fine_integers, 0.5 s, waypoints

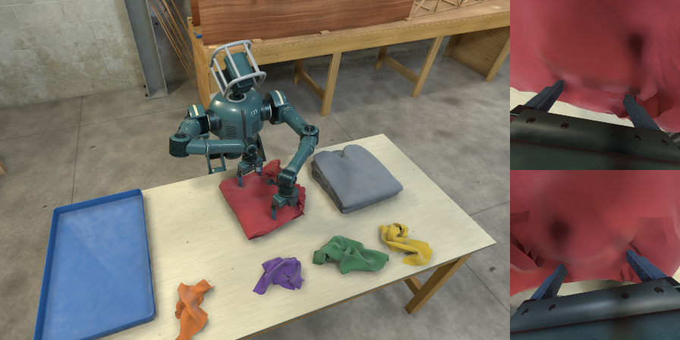R 344 -36 853, 0 0 -100, 34 -94 0, 110. L 577 46 848, 0 0 -100, -34 94 0, 110. Base. Camera 1342 -356 1938, -67 23 -70, 33 95 0
34386,-3564,85340,-30914,-5374,37,10960,57749,4583,84775,-5384,30944,11,10968,0,0,0

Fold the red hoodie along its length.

34430,-3646,84397,-30929,-5402,46,10967,57741,4557,83754,-5390,30945,23,10994,0,1,0
